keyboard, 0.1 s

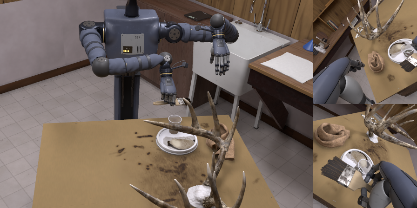R 134 1026 1531, 0 100 0, 23 0 -97, 5, tips 18 32 106, 18 60 108, 6 45 63, -10 43 56, -22 42 51. L 343 851 1618, 0 100 0, -17 0 99, 96, tips 15 12 123, 21 -106 124, 4 -106 125, -13 -107 122, -28 -104 102. Camera 2068, 4 56 83, 100 -6 0

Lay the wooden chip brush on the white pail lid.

R> d2 r2 s21 q3 x5
